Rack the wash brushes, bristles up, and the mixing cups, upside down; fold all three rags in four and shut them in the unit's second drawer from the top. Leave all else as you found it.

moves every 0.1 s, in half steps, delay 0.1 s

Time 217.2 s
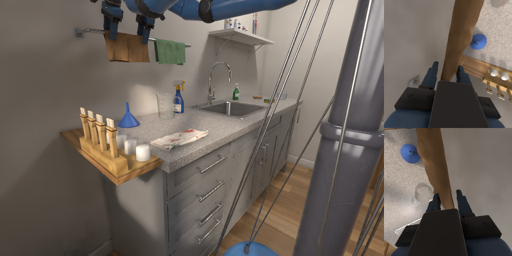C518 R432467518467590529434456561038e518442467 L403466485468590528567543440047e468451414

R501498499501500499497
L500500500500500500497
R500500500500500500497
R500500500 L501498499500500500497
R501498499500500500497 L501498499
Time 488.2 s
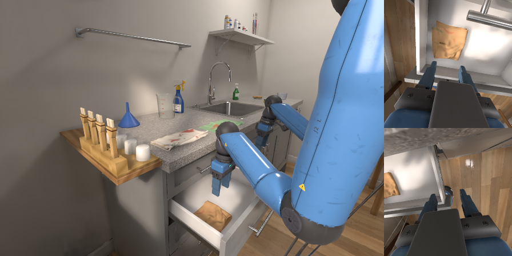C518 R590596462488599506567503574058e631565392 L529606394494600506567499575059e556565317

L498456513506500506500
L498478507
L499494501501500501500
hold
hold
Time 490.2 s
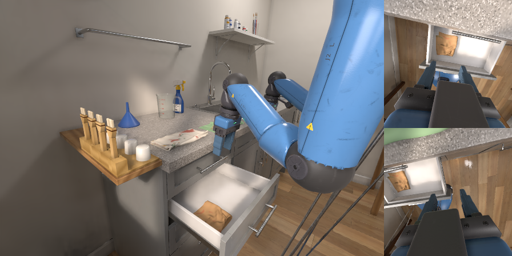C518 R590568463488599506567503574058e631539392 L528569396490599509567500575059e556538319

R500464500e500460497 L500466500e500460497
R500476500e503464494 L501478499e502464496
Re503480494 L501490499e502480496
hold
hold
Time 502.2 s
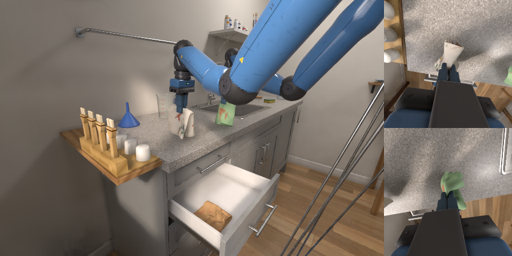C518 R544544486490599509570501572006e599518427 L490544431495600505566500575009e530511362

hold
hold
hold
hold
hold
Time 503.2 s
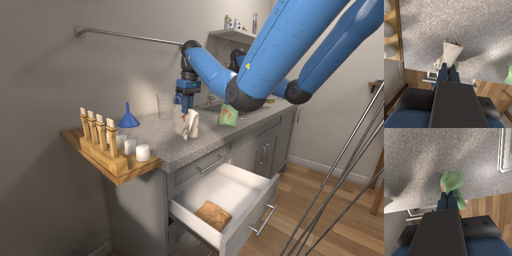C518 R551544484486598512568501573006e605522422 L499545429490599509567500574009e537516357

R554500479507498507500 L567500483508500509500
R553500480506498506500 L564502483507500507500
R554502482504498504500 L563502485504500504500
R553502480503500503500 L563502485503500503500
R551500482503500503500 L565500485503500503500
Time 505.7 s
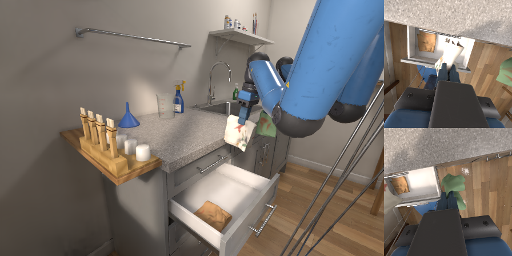C518 R596553473483598514567501575006e629531397 L552554425488599510567500574009e559525345

hold
hold
hold
hold
hold
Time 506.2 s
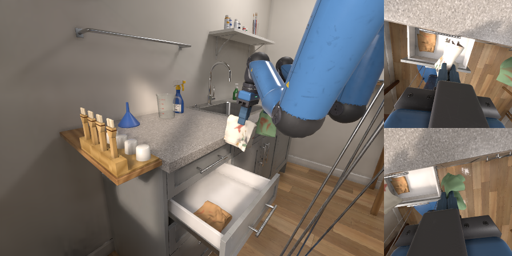C518 R596553473483598514567501575006e629531397 L552554425488599510567500574009e559525345

hold
hold
hold
hold
hold
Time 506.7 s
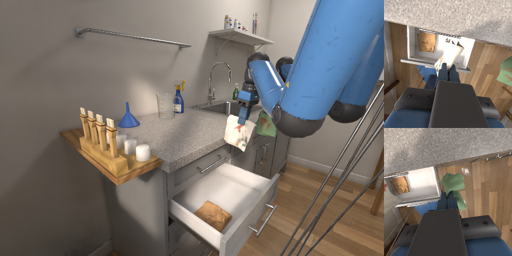C518 R596553473483598514567501575006e629531397 L552554425488599510567500574009e559525345

hold
hold
hold
hold
hold
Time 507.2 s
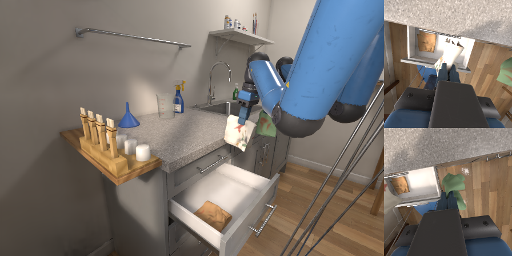C518 R596553473483598514567501575006e629531397 L552554425488599510567500574009e559525345

R500504500 L501504499
R500514500e499516501 L501516499e500516500
R500528500e499532501 L500528500e500532500
R500538500e500540500 L500540500e500540500
R500548500e502540496 L499548501e500542497
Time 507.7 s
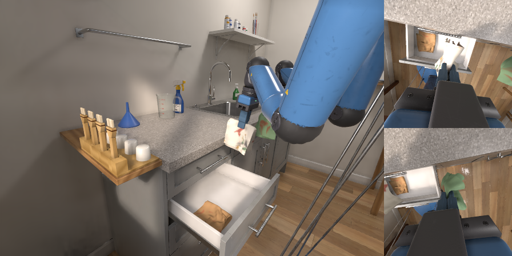C518 R596558473483598514567501575006e629535397 L553559425488599511567500574009e559529345

R500550500e502542496 L500548500e500542497
R500542500e500540500 L500542500e499542499
R500536497e499540501 L501538499e500540500
R500540497e500540500 L500540497e499540499
R500542500e500540500 L499540499e499540499
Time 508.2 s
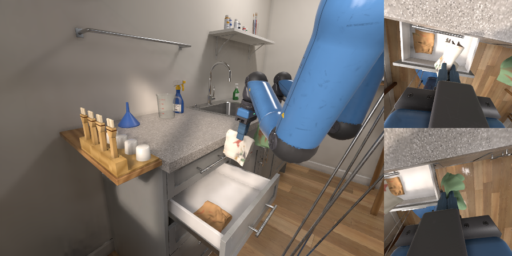C518 R596572473484598514567501575006e630548396 L553573425488599510567500574009e559543344

R500538500e499540501 L500538500e500540500
R500536500e499540501 L500538500e500540500
R500536500e499540501 L500538500e500540500
R500538500e499540501 L500538500e500540500
R500536500e499540501 L500536500e500540500
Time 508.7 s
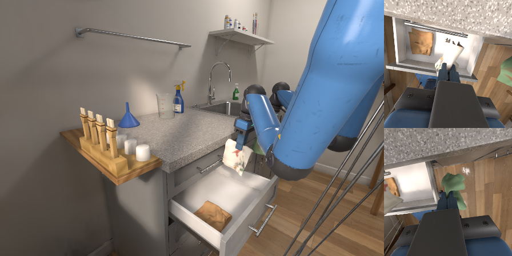C518 R596583473483598514567501575006e629560396 L552584425488599510567500574009e559554344

R500528500e497540506 L500528500e500538503
R500516500e497526506 L500516500e500526503
L500504500
hold
hold
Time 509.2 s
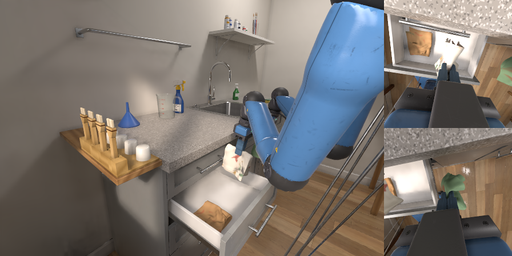C518 R596587473483598514567501575006e629565397 L552588425488599510567500574009e559559345

hold
hold
hold
hold
hold
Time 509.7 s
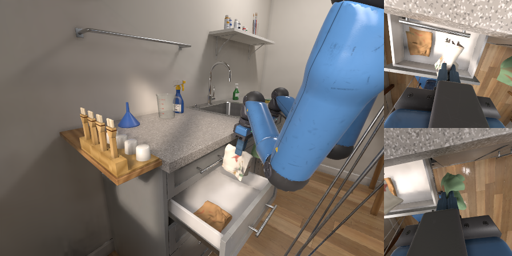C518 R596587473483598514567501575006e629565397 L552588425488599510567500574009e559559345

hold
hold
hold
hold
hold
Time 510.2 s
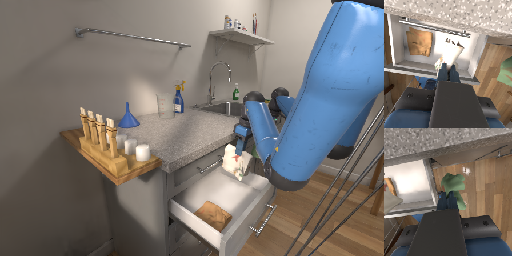C518 R596587473483598514567501575006e629565397 L552588425488599510567500574009e559559345

hold
hold
hold
hold
L503508506503500497500
L510518513504500493500
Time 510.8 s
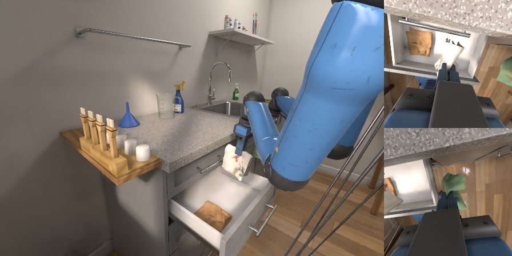C518 R596587473483598514567501575006e629565397 L552588425488599511567500574009e558559345

L515532522506500489500
L518542527509500486500
L519546529509502483500
L521546527509502483500
L522544526512500483500
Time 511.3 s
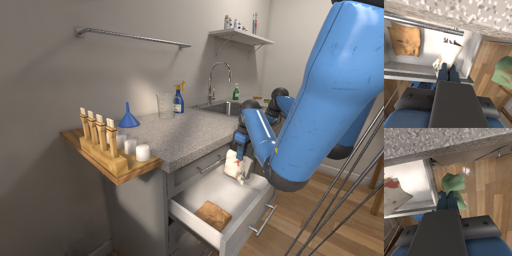C518 R596587473483598514567501575006e629565397 L556597431499599516567489574009e558559344

L521544525512500483500
L519546523512502483500
L515548522513502482500
L509548516513500482500
L505548511515500481500
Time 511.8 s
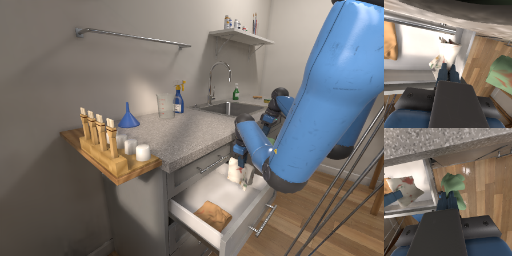C518 R596587473483598514567501575006e629565397 L562612438516595527564470571009e556560343

L501544507515502483500
L496542501513502485500
L489536491512500486500
L479530481512500489500
L472524474509500492500
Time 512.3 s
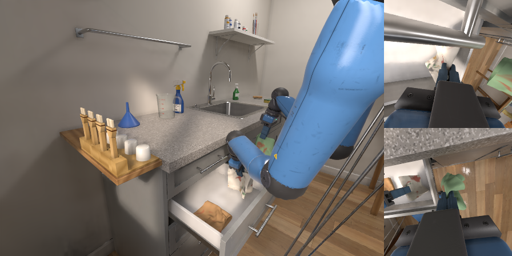C518 R596587473483598514567501575006e629565397 L560623438529588537559453566009e554562337

L468522467507500493500
L464522465507500493500
L464522465507500493500
L466524464506500494500
L466524464504500496500
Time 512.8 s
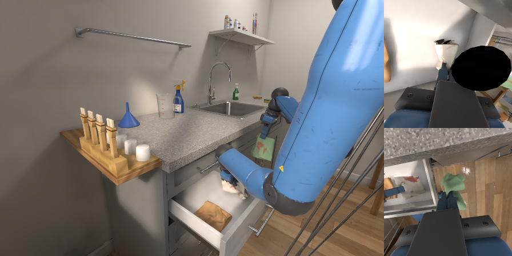C518 R596587473483598514567501575006e629565397 L551630429535583543556445562009e553564328

L468524464504500496500
L471524467
L478518474503498497500
L485510484
L493506490501500499500
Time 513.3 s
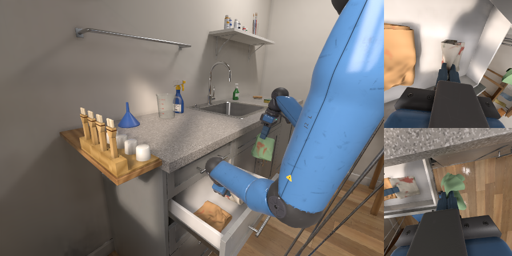C518 R596587473483598514567501575006e629565397 L544635421537581546554441561009e553564324

hold
L500500500
hold
hold
hold
L496502496501500499500
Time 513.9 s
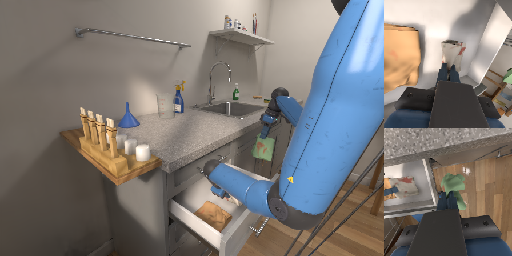C518 R596587473483598514567501575006e629565397 L543636420537581546554441560009e553564323

L492508491
L485518484503500497500
L479524478504500496500
L478528477504500496500
L481526480506500497500
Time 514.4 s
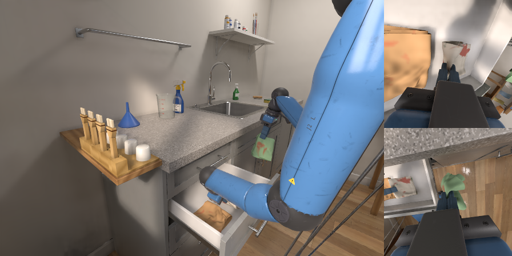C518 R596587473483598514567501575006e629565397 L539641416539579548552439559009e552564323

L485520484
L492516488501500499500
L497508494
hold
hold
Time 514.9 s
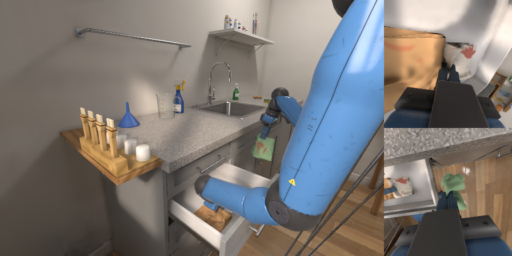C518 R596587473483598514567501575006e629565397 L537645413540577549552437558009e551564323

L500500500500500500516
hold
hold
hold
hold
L497498497
